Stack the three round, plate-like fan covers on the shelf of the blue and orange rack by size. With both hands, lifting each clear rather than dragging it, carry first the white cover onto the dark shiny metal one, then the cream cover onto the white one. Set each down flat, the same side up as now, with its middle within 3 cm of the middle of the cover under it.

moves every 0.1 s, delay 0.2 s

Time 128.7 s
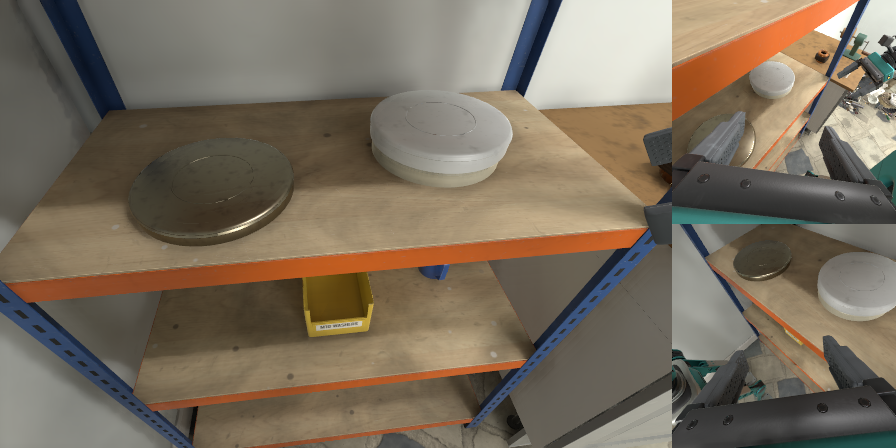C545 R562546300436565542553497585094e625566237 L473502297563556554561507421094e400532285

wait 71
R503504514500505500496 L508519509499495500495e488503492
R507508528499511500491e503497501 L516538518498490500490e482506486
R508510533499513500500e504488502 L518544523497488500500e492510493
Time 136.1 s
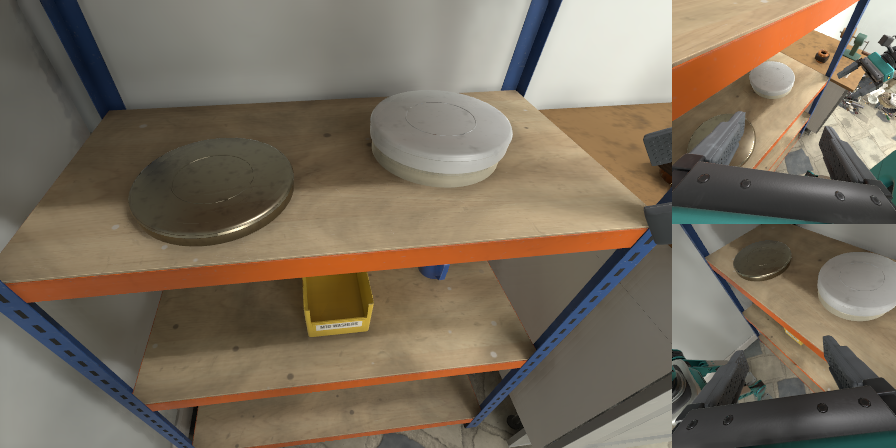C545 R562546300436565542553497585094e625566237 L473502297563556554561507421094e400532285

R498498496500498500488e500500499 L499500500500500500494
hold
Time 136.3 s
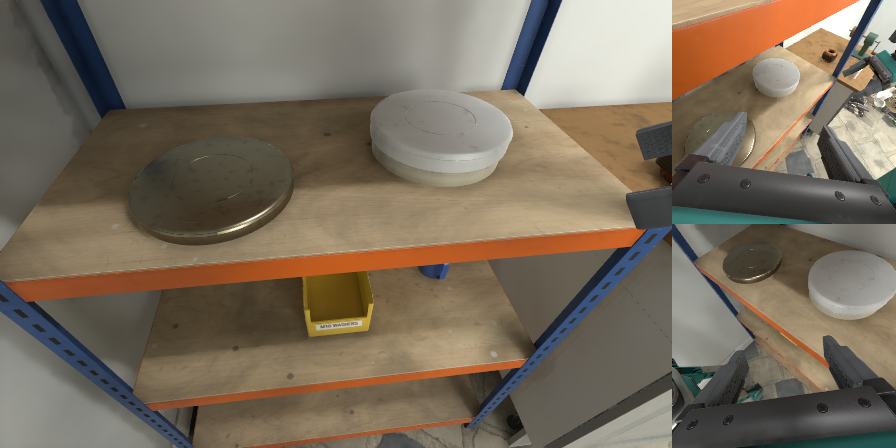C545 R564548306440565546559498581093e625565237 L476508300559557557566507425085e397533282

hold
hold
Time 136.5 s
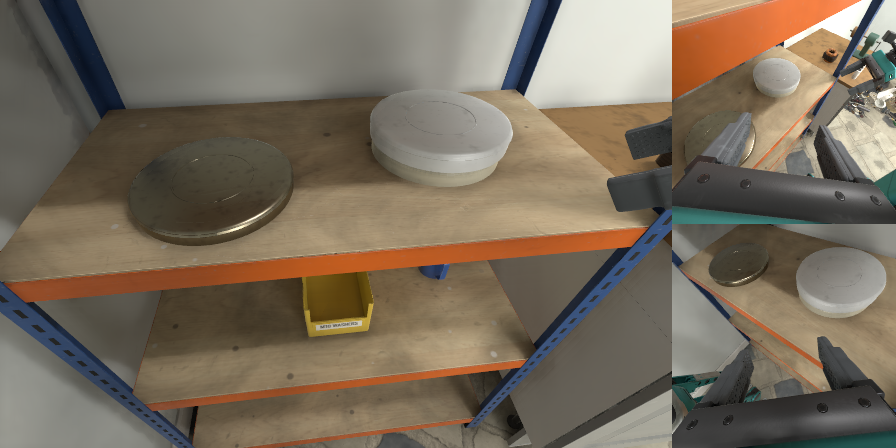C545 R564548306440566546560498580081e626564237 L475508300559557557566507425079e397533282

hold
R502501507500503500500 L523505504504504497497
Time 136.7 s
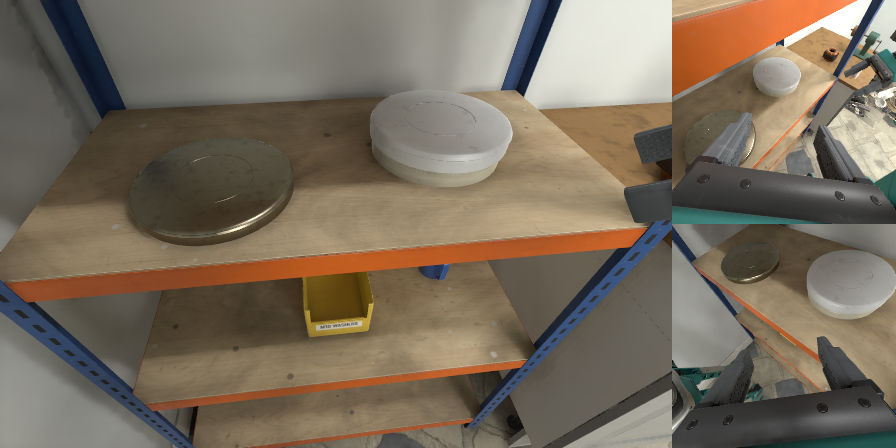C545 R563548305439565545558497582081e625565237 L476508300559557557566507425079e397533283

R504502514500506500495 L546510509508507493493
R506504517500506500500 L553513513510508492500
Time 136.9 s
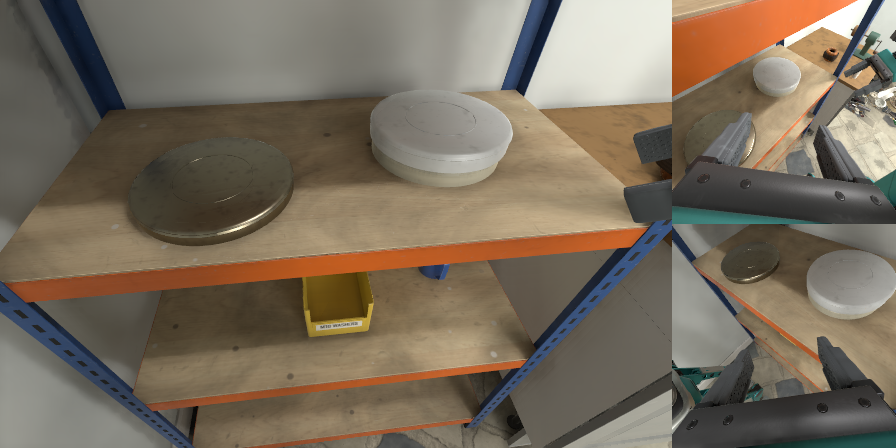C545 R563548305439565545558497582081e625565237 L476508300559557557566507425079e397533282

R506504516500506500496 L550513515511508491496
R505503515500507500500 L542514517512508490500
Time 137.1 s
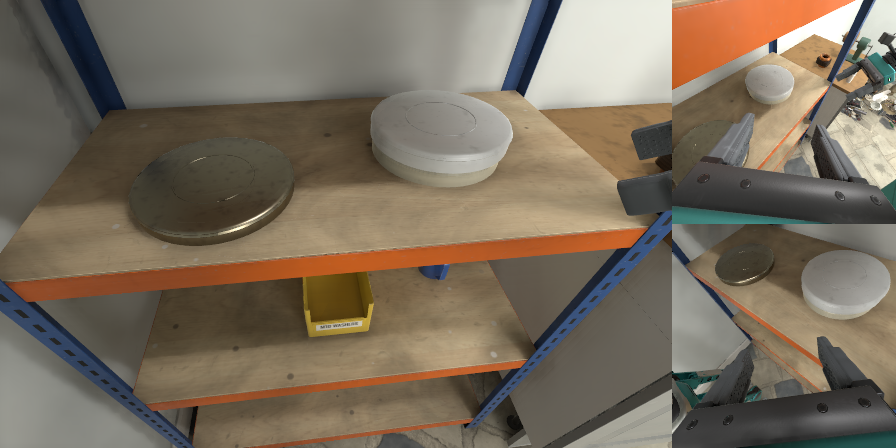C545 R564548308441565548561498579078e626564237 L486511302565551557562508422072e402536286

R505503516501507500500 L533515521513508489497
R505503516501506500500 L523515526514507488500
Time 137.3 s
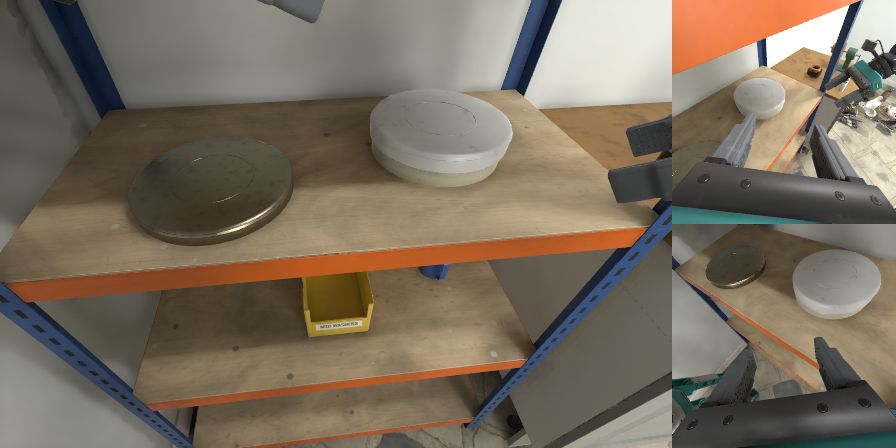C545 R566549311443565550565498576074e626563238 L497514305571542556558510419068e407542289

R505503516500506501495 L516515531515506489500
R506503516500506501500 L511515537515506489500
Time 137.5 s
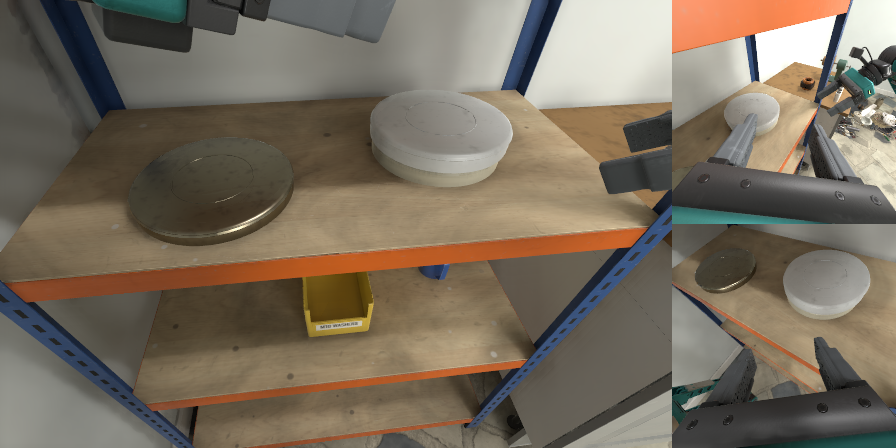C545 R567550315446565553569497573074e627562238 L504517310578531555554514417065e410552288

R506504516500506500500 L508515541515506489495
R505504516500507500500 L506514545514505489500
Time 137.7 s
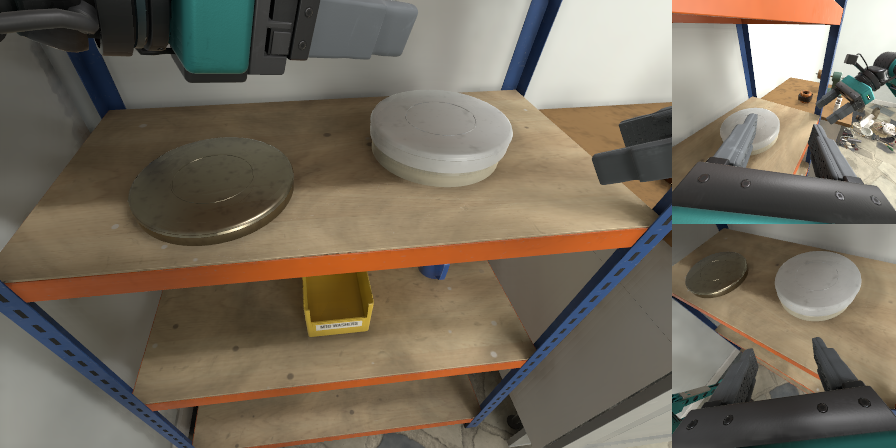C545 R568551318448565556572498569069e627560239 L508520316582518554551519416065e411562284

R505503516500507500495 L505513548513504489496
R505503516500506500500 L505511548511502491500
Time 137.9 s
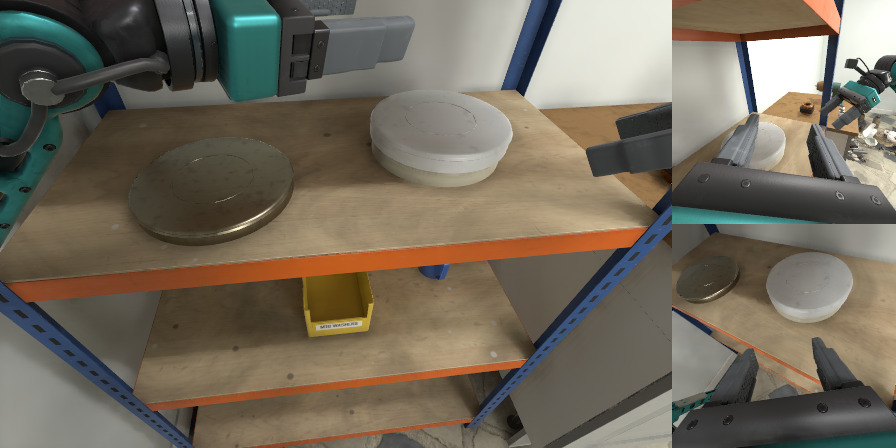C545 R569551322451565558575498566069e628559239 L510523325586505551548524416060e411569280

R504504515501506500500 L505508548509500492497
R504504515501506500500 L504504549506496490500
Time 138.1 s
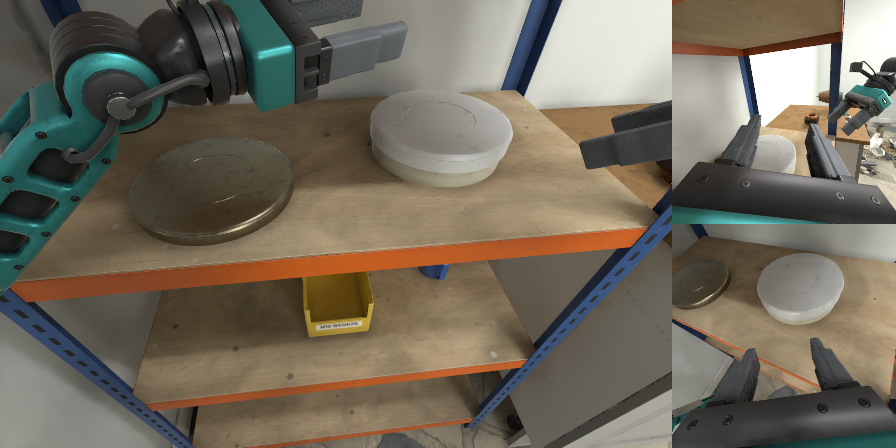C545 R570552325454565560578498562064e629557240 L512526336588493548548528417056e411572279

R505504515500506500495 L504501550503491488500
R505504516500506500500 L504500546500490486500
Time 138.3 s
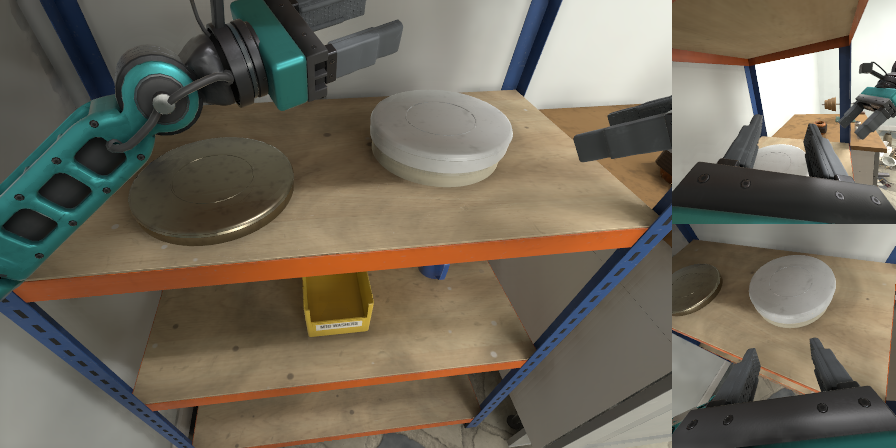C545 R571553329457565563581498558064e629555241 L513528346587485547549531419053e413570281

R505504516500506500500 L503498540499489485496
R505504516500507500500 L502498536498489485500
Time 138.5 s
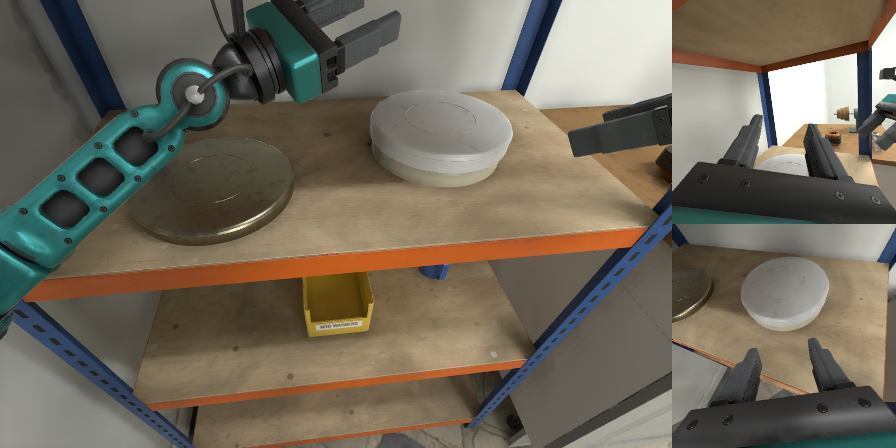C545 R572554332460565565584498555059e630553242 L514529357582476552557528423053e419571283

R505504516500507500495 L501498534498489485497
R504505516501506501500 L500499532497489485500
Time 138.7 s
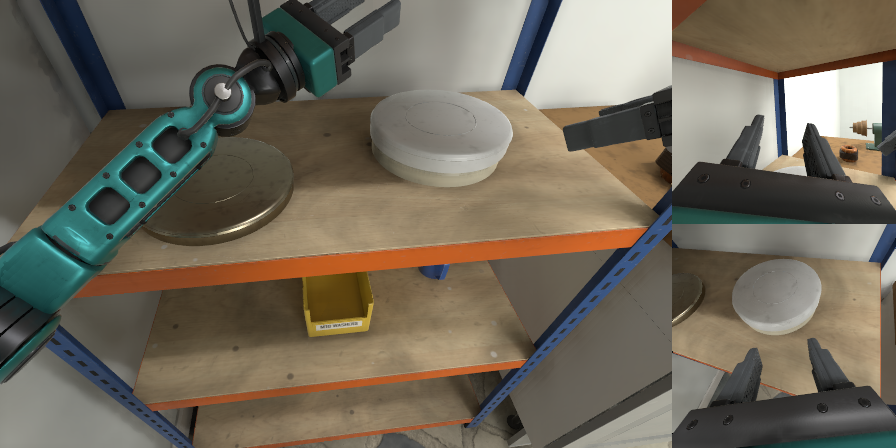C545 R573555336463565566586498551059e630549243 L515528366575467558566521428049e427574284

R504504516501506501500 L500499529497489485500
R503502510500504500500 L501500519498493490500e545501493
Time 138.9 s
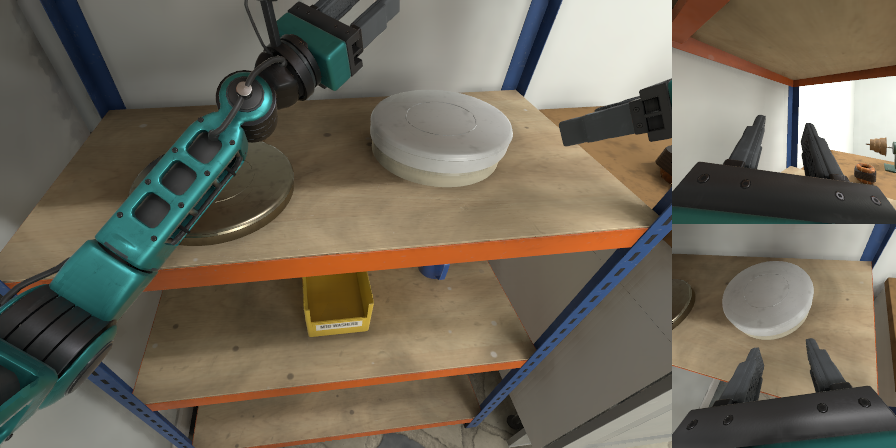C545 R575556340466565568589498546054e631545244 L515528374565460564573512433046e440579283

L501501506499497496500e508498500
L498499501e491498504
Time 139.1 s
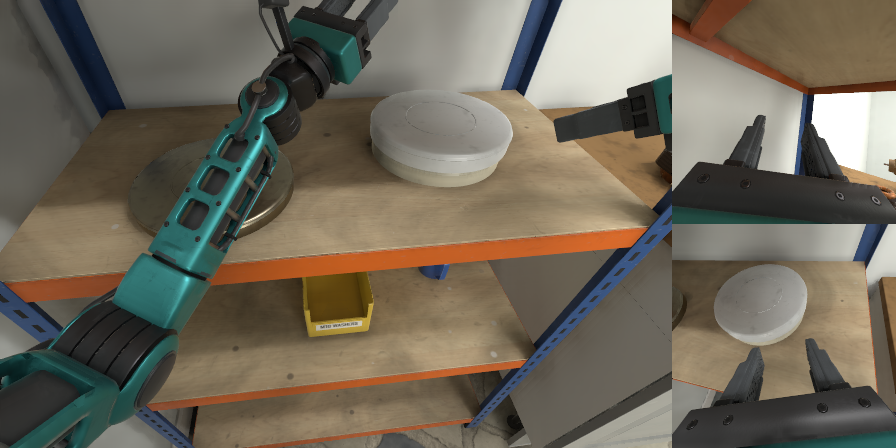C545 R575557343469564570591499542054e632541245 L515528380555455570579502439046e456581280

R500500500 L500499500500500499500e490498504
Le492498504
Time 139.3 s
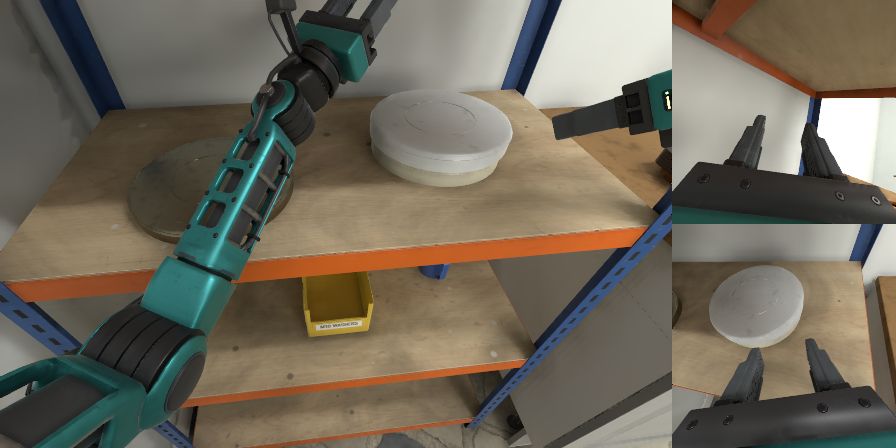C545 R576557344470565570591499541054e632540246 L515528382552454572581499441046e458581280

hold
hold
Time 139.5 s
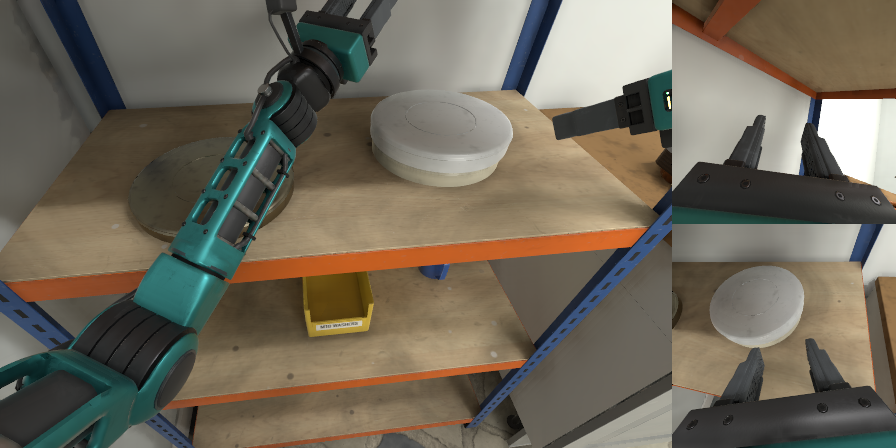C545 R576557344470564570591498541054e632540246 L515528382552454572581499441046e456580281

R500500500500500500497 L500499499500500500495e493498503
R501501504500502500500 L499502505498497498500
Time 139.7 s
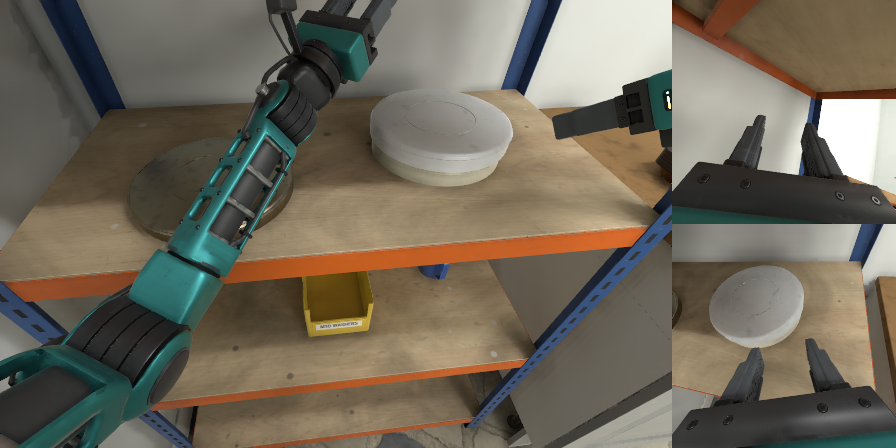C545 R576557344470565570591498541054e632540246 L515528382551454572581499441046e455580281

R502503511500505500504 L497506513495492496491
R504505515500506500500 L497514512492489498500
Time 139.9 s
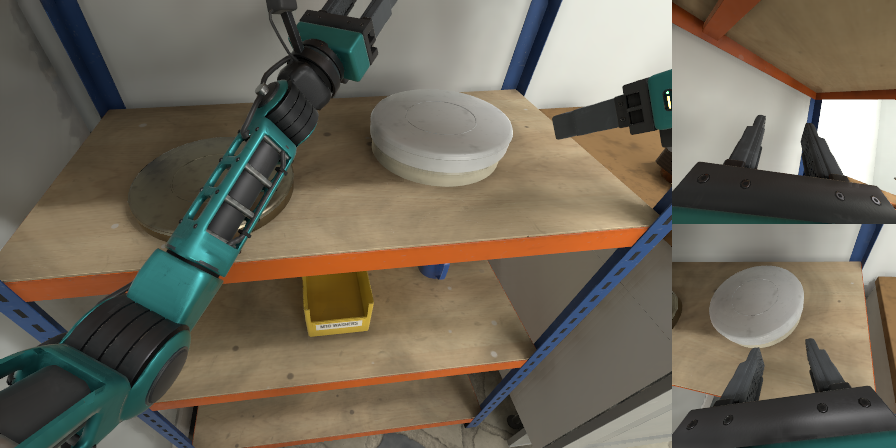C545 R576557344470564570591498541054e632540246 L515528382551454572581498441046e454580282

R504505516500506500497 L494520506491488505497
R504505516500506500500 L491522501490488509500
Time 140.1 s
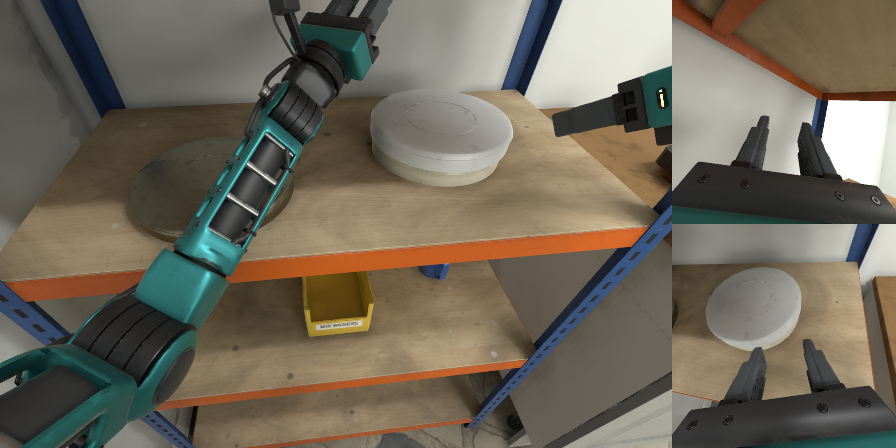C545 R576558346472565571593498537048e632535247 L514529385546455577584494446037e458580281

R503505515500506500497 L490522500489489509497
R505505515500506500500e494479512 L492523500488489509500e484500502
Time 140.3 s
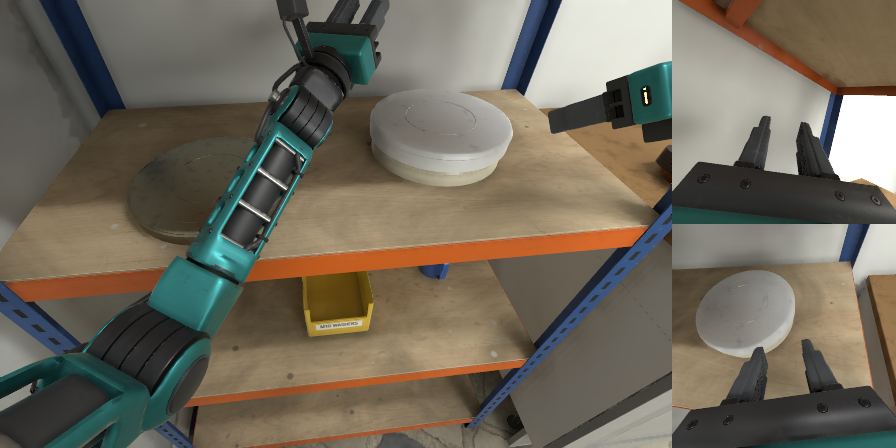C545 R577559350476565572594499533045e631528249 L513533386540462583589494455034e458581280

R504505515501506501497 L492523500488490509500e491499502
R504505516501507501500 L494524499486491509500e494497503
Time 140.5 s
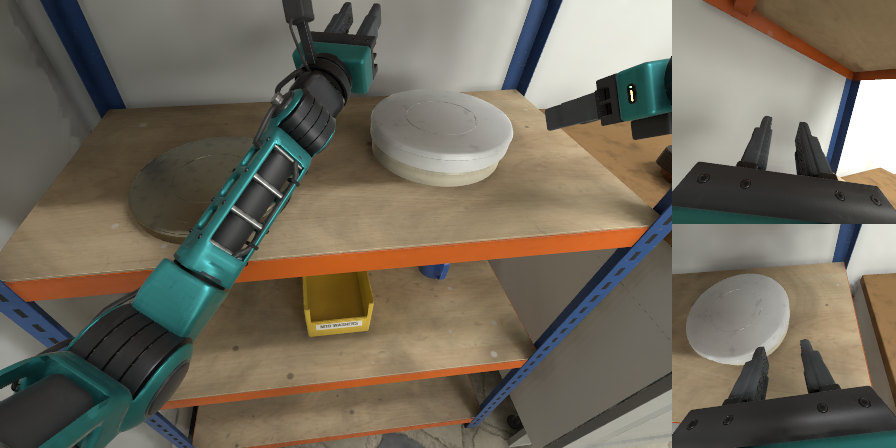C545 R578560354479565573596499529042e630521252 L511538386535472590593497463031e454581280

R504505516500507500497 L495524500485492507497
R503505515500506500500 L497522500484493506500
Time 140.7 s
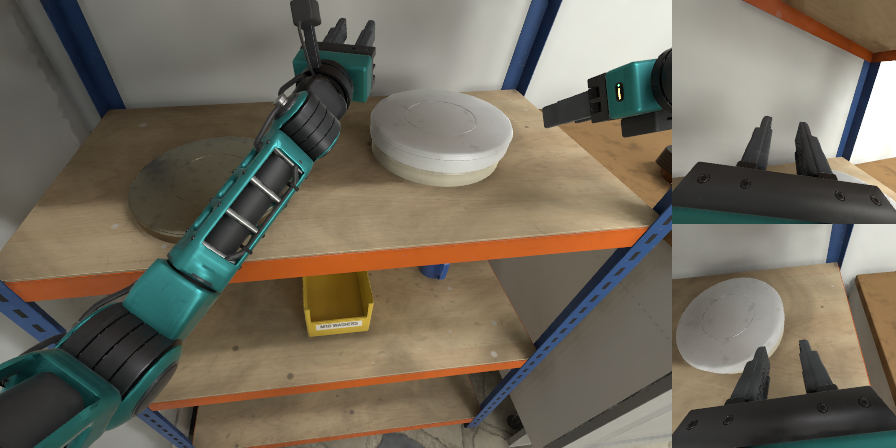C545 R579561357482564574597499524039e629517255 L509543386529482594596500471031e452582281

R503505515500506500497 L499522499483494505500
R503506515500506500500 L499521499482495504500
